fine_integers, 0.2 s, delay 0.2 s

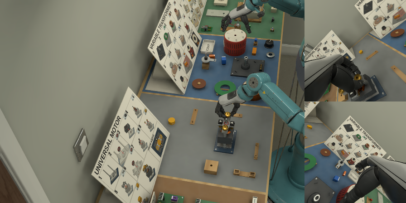R 419 -209 1048, 0 0 -100, 100 0 0, 96, tips 15 -12 123, 21 106 124, 4 106 125. L 390 255 982, 0 1 -100, -99 -15 0, 15, tips 17 -31 124, 25 -61 125, 6 -61 124. Base. Camera 262 1402 2280, 25 -65 -72, -96 -26 -10
41892,-20919,104841,22213,22214,2,9600,1506,-1192,12311,2120,10562,12426,406,10615,12531,39022,25464,98247,-23798,20420,55,1473,1743,-3089,12392,2461,-6071,12545,594,-6055,12437,0,0,0

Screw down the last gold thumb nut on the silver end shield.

41880,-20938,104837,22214,22214,0,9600,1501,-1189,12311,2123,10560,12426,403,10614,12531,39037,25385,98266,-17977,25773,8,0,1717,-6188,11058,2069,-4255,11840,544,-4771,11866,0,-3,-1
